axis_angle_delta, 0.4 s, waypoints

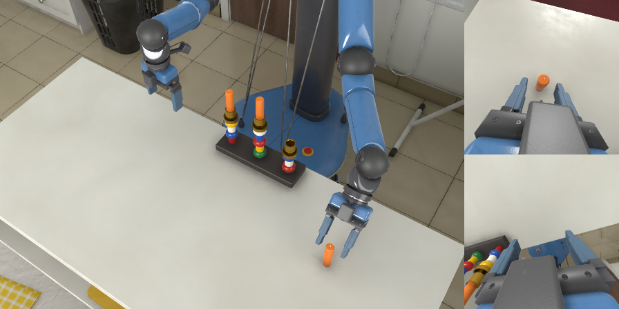R 638 2 151, 0 0 -100, 0 -100 0, 94. L 678 614 68, 70 9 -71, 13 -99 0, 56. Camera 1276 889 1217, -44 -44 -78, -67 74 -4

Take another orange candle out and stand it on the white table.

right position: 0.0 0.0 0.0
left position: -4.3 -0.7 4.1; rotation: 0.07 -0.68 -0.73 0.1
